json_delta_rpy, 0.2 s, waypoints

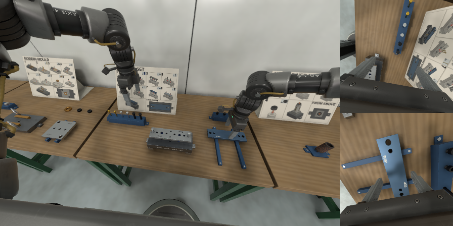R 519 -283 72, 0 0 -100, 100 -5 0, 76. L 571 228 232, 0 0 -100, 100 -5 0, 110. Base. Camera 131 7 578, 69 6 -72, 9 -100 0

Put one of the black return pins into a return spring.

{"right": {"position": {"x": -0.3, "y": -0.2, "z": 0.4}, "rotation": {"roll": -0.2, "pitch": 0.0, "yaw": 0.2}}, "left": {"position": {"x": 0.3, "y": -1.1, "z": -1.2}, "grip": 0.85}}
